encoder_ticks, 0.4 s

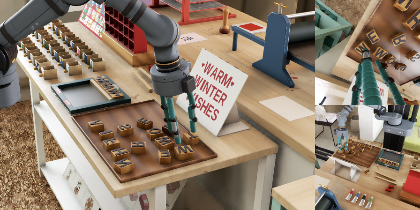R joints 83 -55 44 84 -7 49 57, 516 -362 65, 19 -2 -98, -96 20 -19, 58. Torso joints 730. Base. Camera -115 -1456 766, 41 80 -44, 89 -45 1
2993,1417,2545,3007,1971,2600,2698,58,730,0,0,2048

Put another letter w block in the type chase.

2979,1476,2579,2948,1970,2613,2656,58,730,0,0,2048
